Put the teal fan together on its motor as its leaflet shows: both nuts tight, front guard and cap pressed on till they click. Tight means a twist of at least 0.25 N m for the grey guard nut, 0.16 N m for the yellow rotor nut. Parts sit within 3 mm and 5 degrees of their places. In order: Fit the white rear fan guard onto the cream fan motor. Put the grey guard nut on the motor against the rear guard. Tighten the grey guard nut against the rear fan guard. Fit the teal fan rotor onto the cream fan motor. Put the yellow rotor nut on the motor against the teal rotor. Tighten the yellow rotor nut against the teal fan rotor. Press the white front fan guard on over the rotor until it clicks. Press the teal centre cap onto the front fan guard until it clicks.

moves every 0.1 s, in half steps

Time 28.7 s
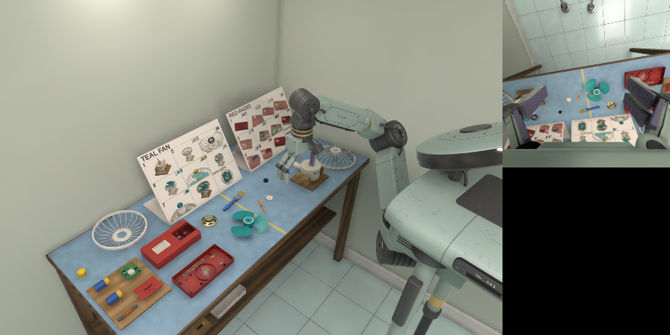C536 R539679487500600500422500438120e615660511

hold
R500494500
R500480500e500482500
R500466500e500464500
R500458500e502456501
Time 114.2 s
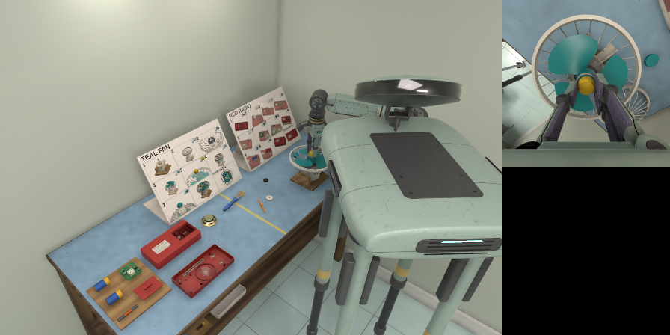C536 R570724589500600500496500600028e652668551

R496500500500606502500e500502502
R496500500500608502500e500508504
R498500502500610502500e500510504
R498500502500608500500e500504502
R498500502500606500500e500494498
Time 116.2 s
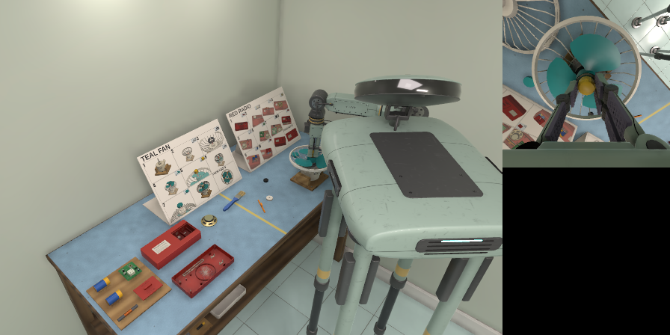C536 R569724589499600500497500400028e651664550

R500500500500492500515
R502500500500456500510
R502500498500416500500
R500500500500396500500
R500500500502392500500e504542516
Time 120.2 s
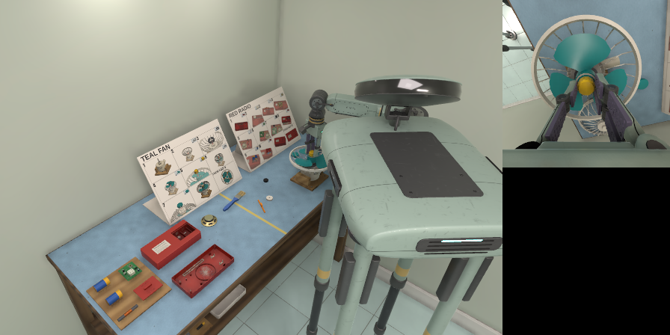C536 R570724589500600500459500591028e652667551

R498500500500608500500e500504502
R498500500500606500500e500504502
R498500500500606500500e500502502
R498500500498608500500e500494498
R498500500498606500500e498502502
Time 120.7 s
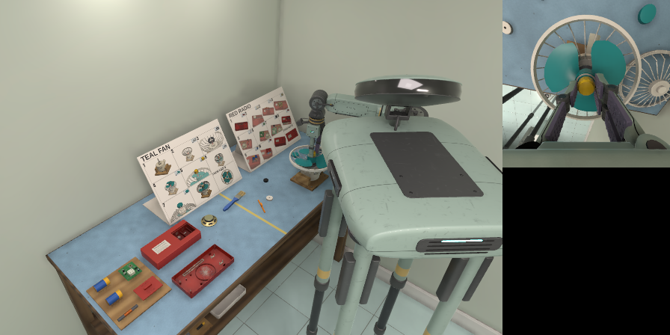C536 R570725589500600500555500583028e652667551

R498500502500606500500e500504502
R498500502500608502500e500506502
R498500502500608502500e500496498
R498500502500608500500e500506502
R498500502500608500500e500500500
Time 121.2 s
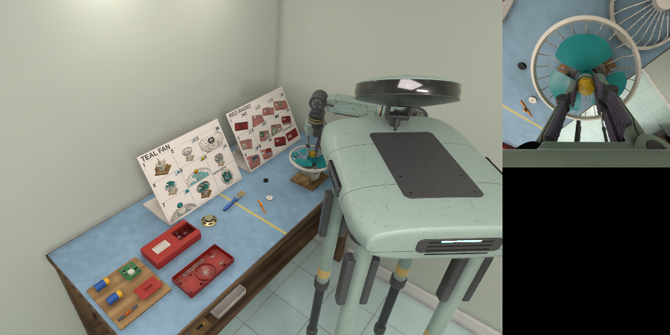C536 R569725589500600500600500507028e652668551

R498500502500606500500e500504502
R500500502500608500500e500500500
R500500502500610500500e500494498
R500500502500608500500e498502502
R500500502500606500500
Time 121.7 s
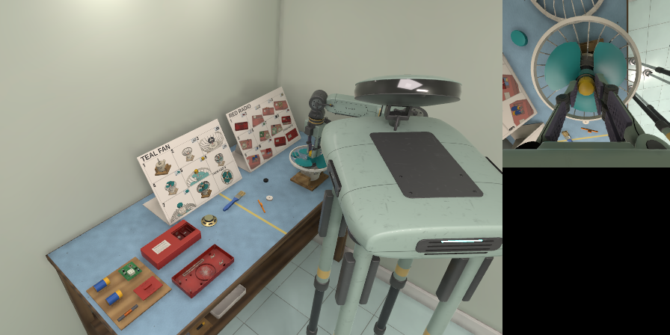C536 R569725589500600500552500414028e652668552

R500500502500608500500
R500500502500602500500e494466487
R500500502500564500500
R500500500500524500500
hold
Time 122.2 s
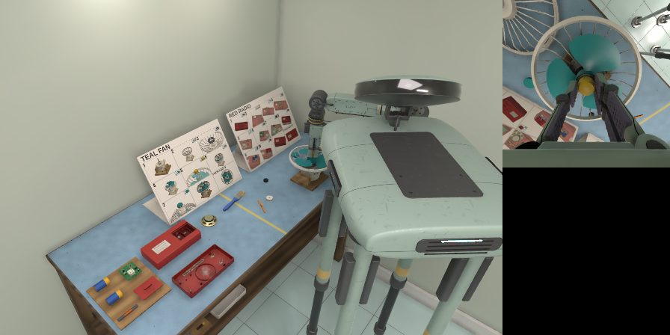C536 R569725589499600500495500400028e651662549

hold
R500500500500456500515
R500500500500410500510
R500500500500392500500
R500500500500396500500
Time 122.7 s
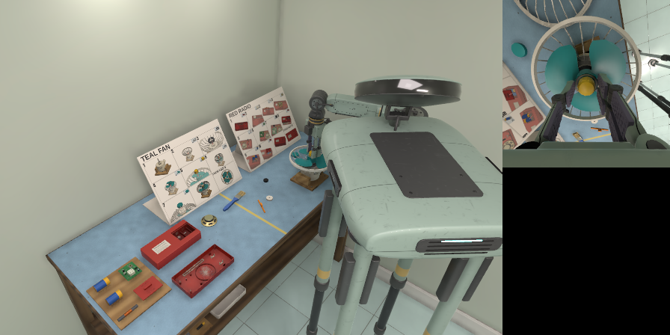C536 R569725589499600500555500416038e652668551

R500500500500396500500e504542516
R500502500500394500500
R500502500502394500500
R500500500502392500500
R500498500500392500500
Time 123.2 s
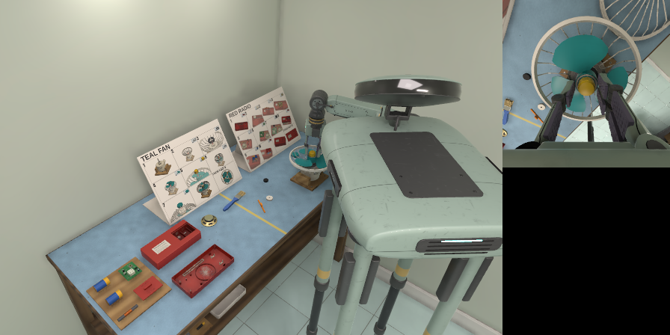C536 R569725589499600500600501501038e652677555

R500500500500394500500e500500500
R500500500502396500500
R500500500502396500500e500508502
R500502500500394500500e500500500
R500500500500392500500
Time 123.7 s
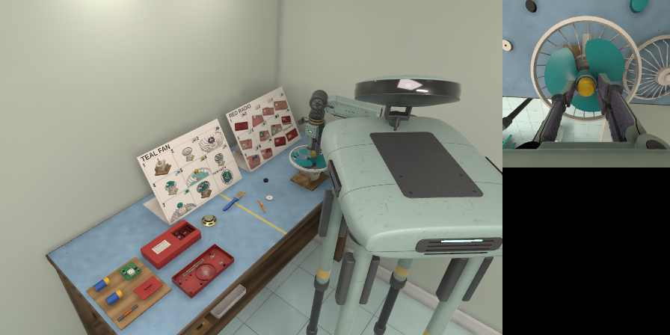C536 R569725589499600500554500584038e652679555

R500498500500394500500e498496500
R500500500500394500500e498490498
R500500500502394500500
R500500500502392500500e502496498
R500500500500394500500e500494498
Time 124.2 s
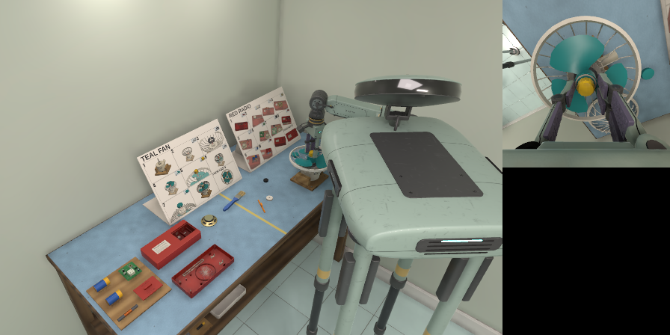C536 R569725589499600500467500595038e652679555

R500500500500396500500
R500502500500392500500e500500500
R500500500500408500484e502488496
R500498500500478500500
R500500500500556500500
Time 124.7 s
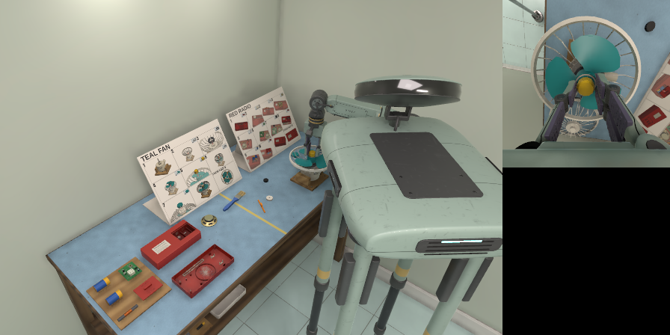C536 R569725589500600500416500555029e652678555

R500500500500594500500
R498500500500602500500
R498500500500604500500
R498500500500602500492
R498500500500600500500e501486494
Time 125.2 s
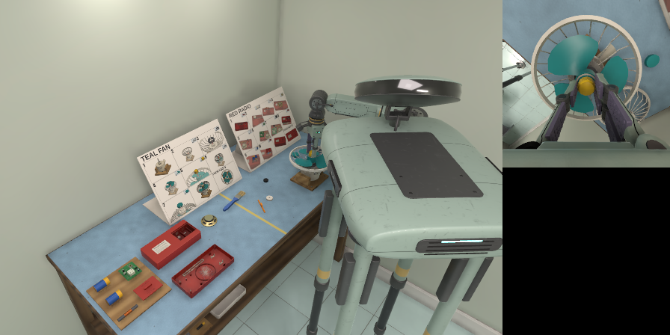C536 R569725589500600500495500600028e652669552

R498500500500600500500e500500500
R498500500500602500500
R498500502500598502500e500500500
R498500502500600502500e500504502
R498500502500600500500e500504502
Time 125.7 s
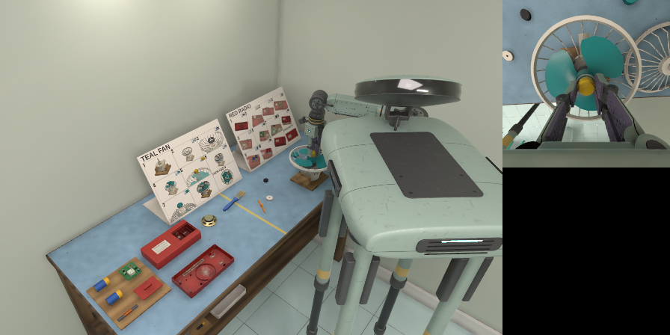C536 R569725589500600500578500563028e652668551

R500500502500602500500e500504502
R500500502500602500500e500500500
R500500502500600500500e500504502
R500500500500596502500
R500500500500580502500e504496496
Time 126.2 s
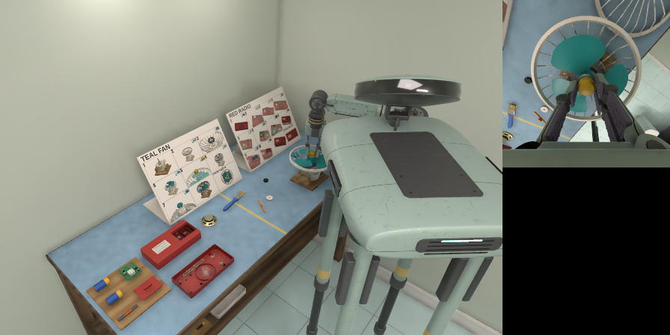C536 R569725589499600500597501476028e652668551

R500500500498564500500e501514506
R500500500498554500500
R500500500500552500500e500496498
R500500500500552500500
R500500500500550500500e502502500
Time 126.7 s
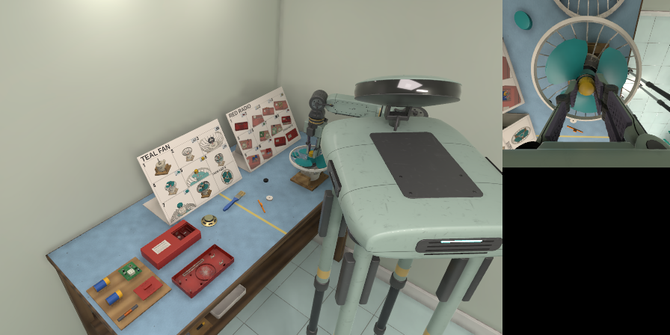C536 R569725589499600500573500432028e652668551

R500500500500552500500e503514506
R500500500500552500500
R500500500500552500500
R500500500500552500500
R500500500500552500500
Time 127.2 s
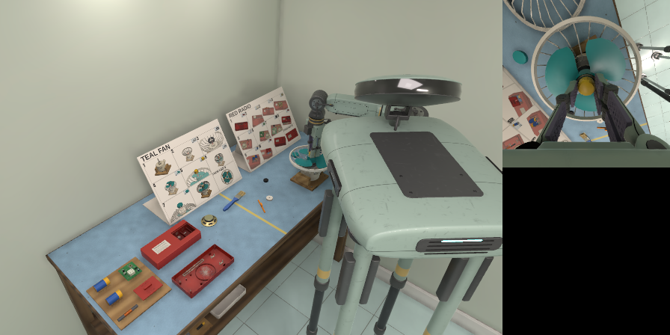C536 R569725589499600500532500405028e652666551

R500500500500552500500
R500500500498552500500e497488494
R500500500498548500500
R500500500500530500500
hold
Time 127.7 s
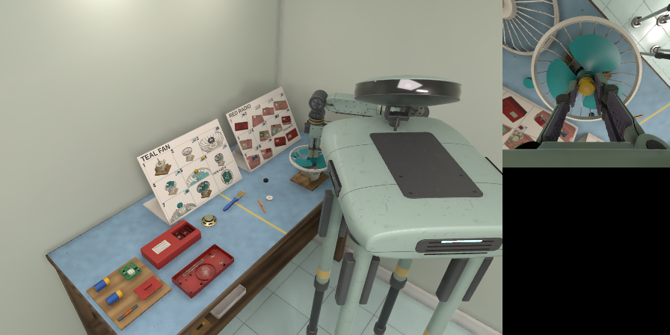C536 R569725589499600500495500400028e651662549

hold
R500500500500456500515
R500500500500414500510
R500500500500396500500
R500502500500398500500
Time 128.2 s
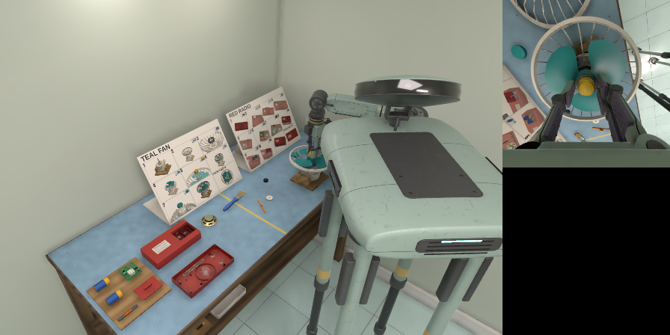C536 R569725589500600500553500415038e652667551

R500500500502396500500e504542516
R500500500502398500500
R500500500500398500500
R500502500500398500500
R500500500500396500500
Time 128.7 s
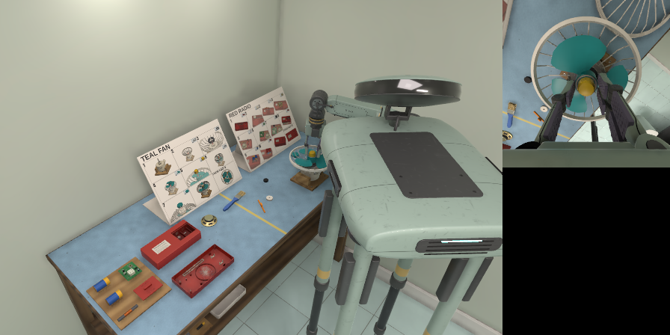C536 R569725589499600500600501495038e652677555

R500500498500396500500e500512504
R498500500502398500500e500498500
R500500500502398500500
R500500500500398500500e500494498
R500500500500406500484
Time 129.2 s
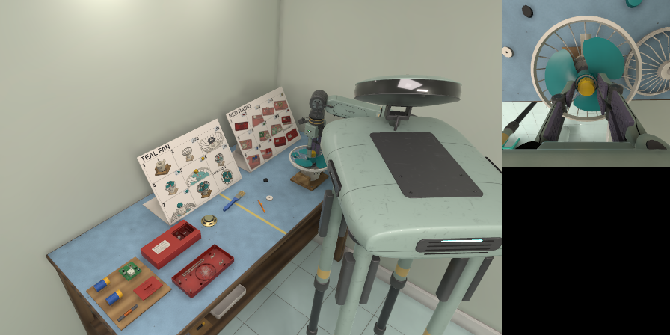C536 R569725589500600500562500578038e652679555

R500500500500462500500e500492498
R500500500500518500500
R500500500500548500500
R500500500500552500500
R500500500500552500500
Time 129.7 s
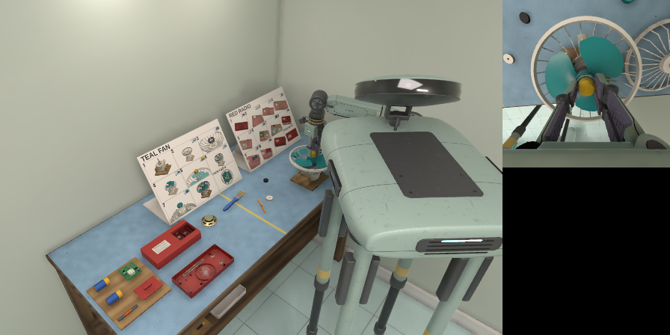C536 R569725589499600500577500564029e652675554

R500500500500554500491
R500500500500552500500
R500498500500548500500
R500498500500538500500
R500500500500496500500
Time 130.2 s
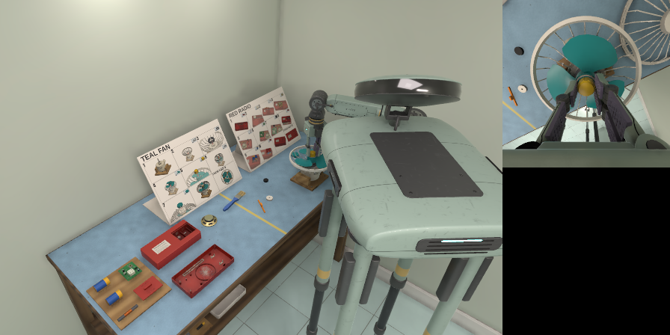C536 R569725589500600500595500530028e652671552

hold
hold
hold
hold
R500496500500518500500
R500496500500540500500
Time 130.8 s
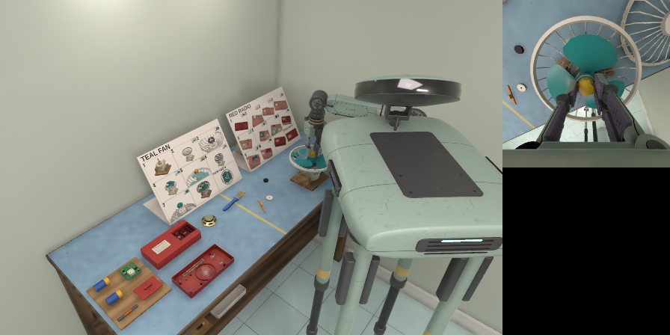C536 R569725589500600500595500532028e652671552

R500496500500550500500
R500496500500548500500
R500496500500532500500
hold
hold
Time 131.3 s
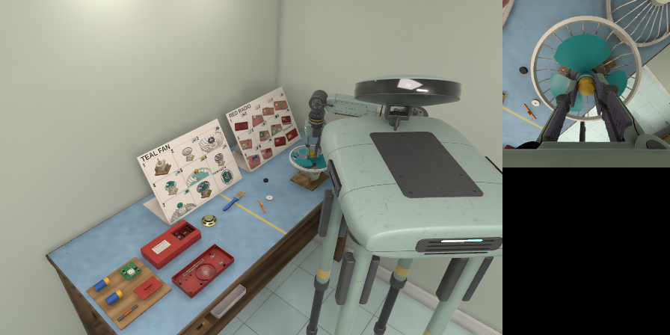C536 R569725589500600500600500501028e652667551

R500498500500522500500
R500496500500540500500e500500500
R500498500500530500500
R500498500
hold
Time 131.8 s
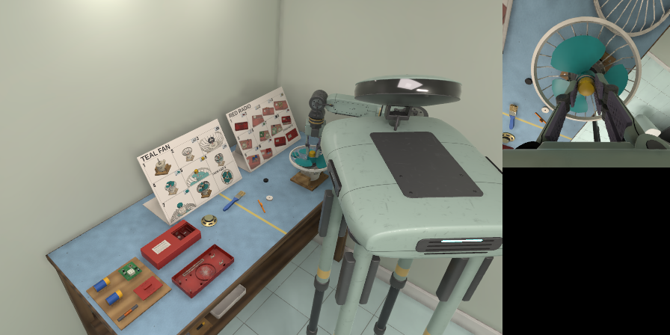C536 R569725589500600500598500482028e652667551

hold
R500498500500502500514
R500496500500500500511
R500496500500500500500
hold
hold
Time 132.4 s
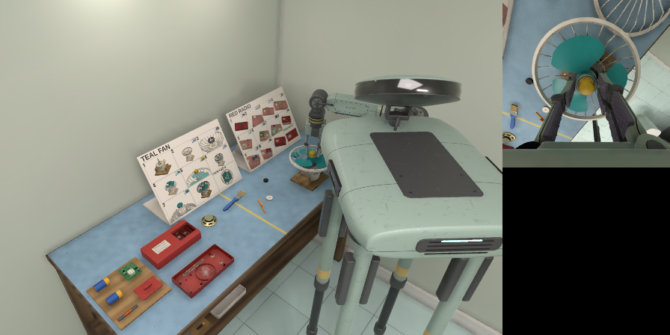C536 R569724589500600500598501482039e652667551

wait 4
R498502500
hold
hold
hold
R502476500
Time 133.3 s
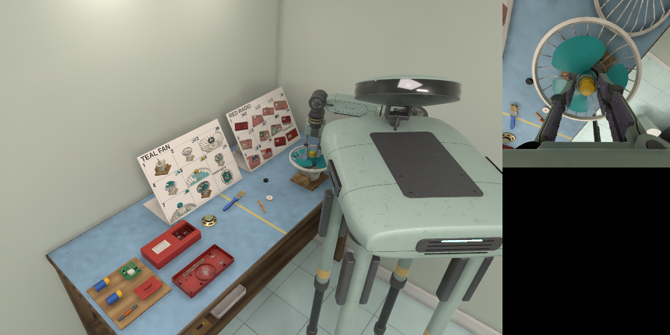C536 R569724589500600500598500482039e651667551

R509452505500500500533
R533446528500498500500
R559456556e515502490
R577484580500496498500
R583510591500496498500
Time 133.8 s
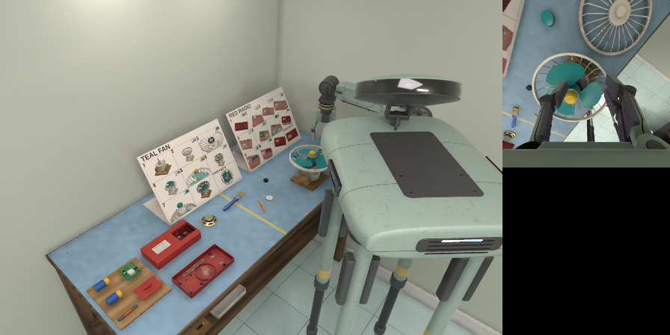C536 R583714602500600500599500484068e654666549

R581528594500496500500
R581538596500496500500
R577548594502496498500
R572558588502496498500
R554566566502496500500
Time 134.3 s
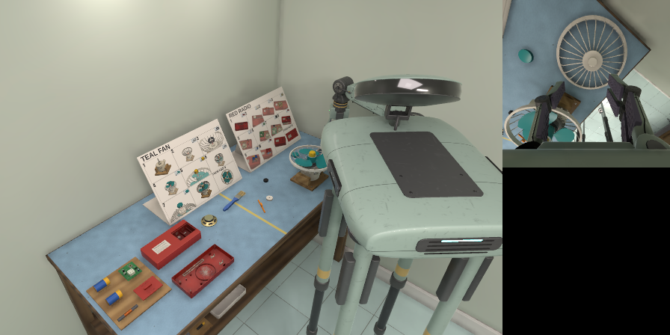C536 R603726627499600499599500488072e654675553

R533566541
R514548521504498498500
R503524508
hold
hold
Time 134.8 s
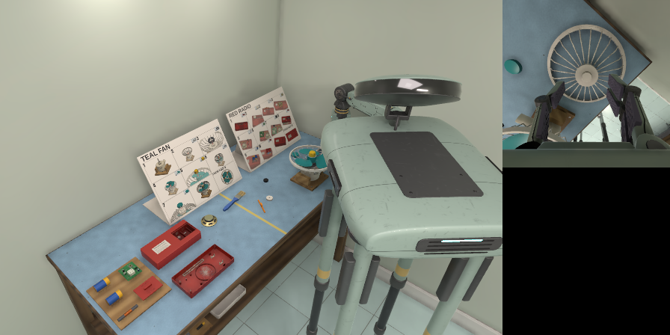C536 R606735631500600500599500489072e654681554

R500500500500500500500
hold
hold
R500518500
R502536500500500500491
R502546500
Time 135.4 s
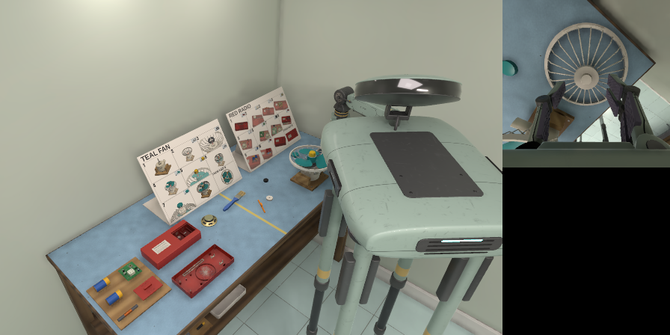C536 R607740631500600500599500489068e654682554

R502548500
R500542500
R500530500500500500479
R500516500
R500506500
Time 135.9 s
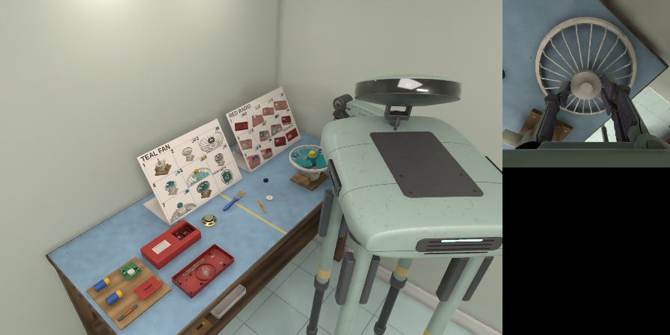C536 R607748631500600500599500489051e655687555

R500502500
hold
hold
R500480500
R500458500
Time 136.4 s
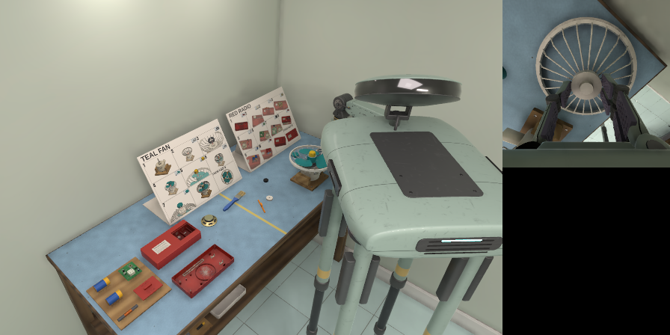C536 R607745631500600500599500489050e655686555

R500440500
R500438498
R500438500
R500440500
R500438502
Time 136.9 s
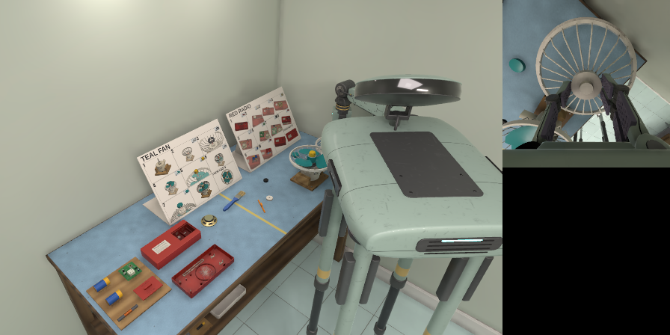C536 R607729631500600500599500489050e654678554

R500436500
R498426498
R491416489
R468424465
R445436440e502470486
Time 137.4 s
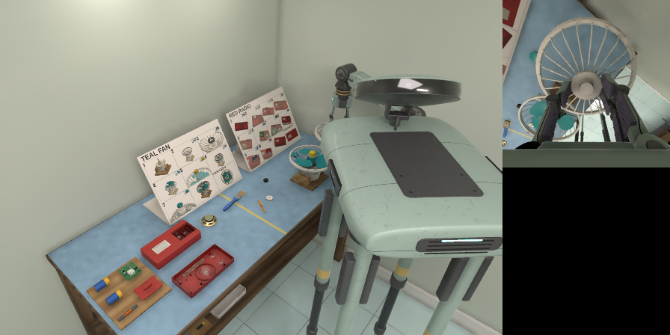C536 R602709626500600500599500489050e651668553

R429452419
R419466408
R415480405
R415492405
R419510408
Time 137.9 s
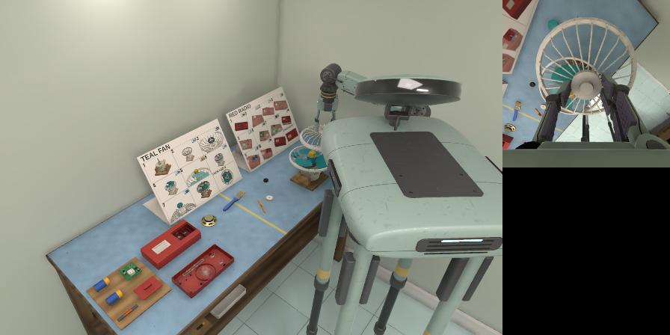C536 R582702604501600501599499489050e651661549

R422528412
R440546432
R465556458
R486544479
R495522494
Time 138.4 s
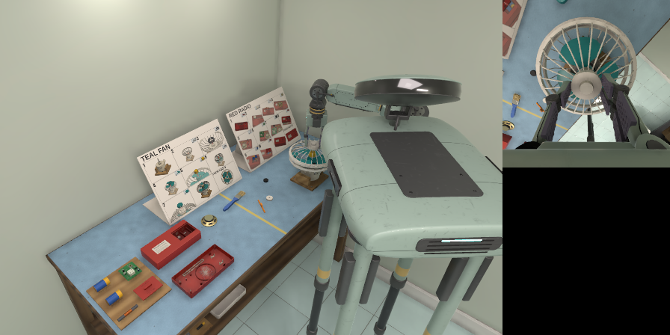C536 R569713589500600500599500489050e650662550

R500506500
hold
R500500500
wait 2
R498502500
R498506502
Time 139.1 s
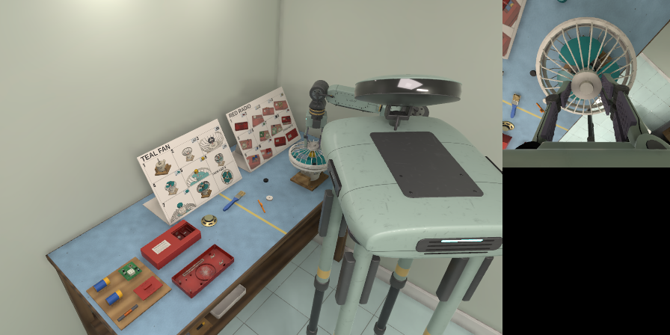C536 R569714589500600500599500489050e650663550

R498508502
R500508500
R500508498
R500508498
R500508500
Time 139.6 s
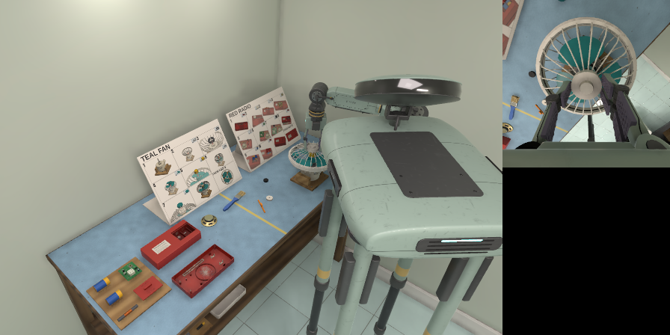C536 R569717589500600500599500489050e650664550

R502508500
R502508500
R502510500
R500512500
hold
R500508500
R500506500
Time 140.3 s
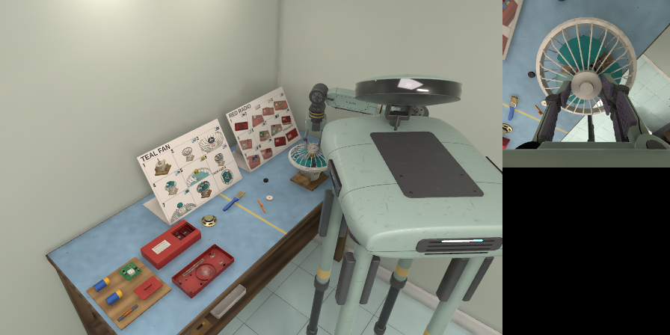C536 R569718589500600500599500489050e651664550

R500504500
R500502500
R500500500
hold
hold
hold
hold
hold
R500498500
R500496500
hold
hold
hold
hold
hold
R500498500
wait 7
R500500500500500500514
R500498500500500500510
hold
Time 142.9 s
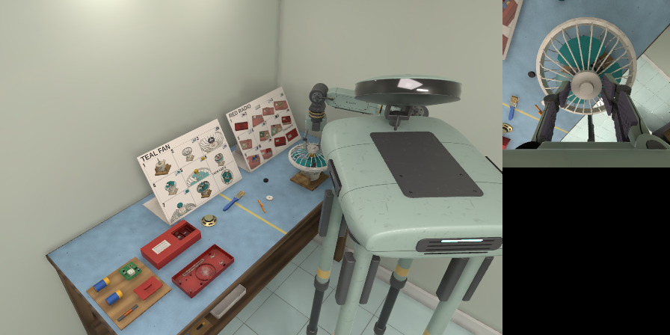C536 R569717589500600500599500489058e651664550

R500498500
hold
hold
R500498500
R500480502
R499460506
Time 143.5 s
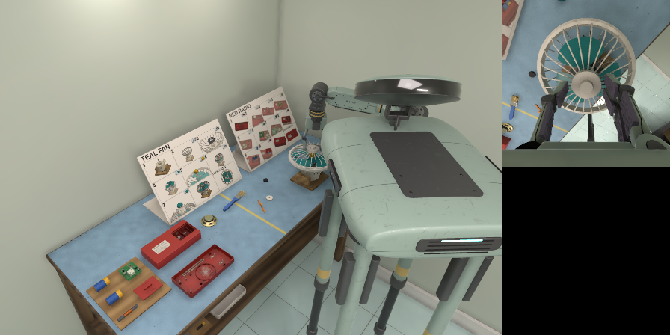C536 R569715589500600500599500489061e650663550

R492456533500496500500
R485466564500492500500
R478494589500488500500
R473520602502488500500
R474540608502488500500
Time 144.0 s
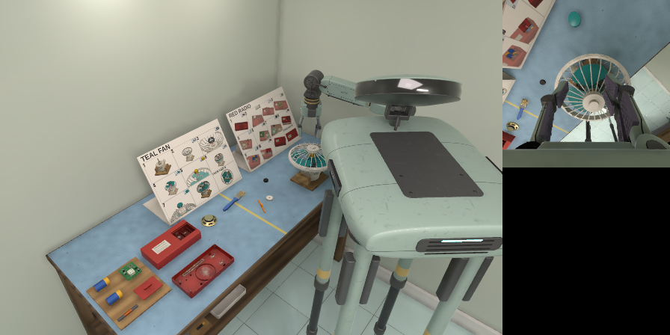C536 R566709604500600499600500496061e639664558

R477552603502488500500
R477564599502486500500
R478572595502486500500
R481584583502488500500
R486594568504488500500
